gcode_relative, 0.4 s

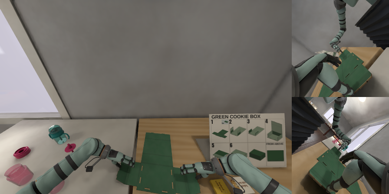R 408 -162 827, 1 45 -89, 1 89 45, 71, tips 11 -3 104, 18 81 105, 4 81 105. L 412 155 827, 0 -45 -89, 1 89 -45, 71, tips 10 3 104, 18 -81 105, 4 -81 106. Base. Camera 160 11 1382, 87 11 -48, 12 -99 -2

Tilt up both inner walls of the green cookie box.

T1 G91 G1 X-0.4 Y18.7 Z10.5 A0.0 B0.0 C0.0 S47.9
T1 M100 (thumb) 0.6 -2.6 0.6
T2 G91 G1 X0.7 Y-16.9 Z11.6 A0.0 B0.0 C0.0 S50.4
T2 M100 (thumb) 2.1 1.7 1.3
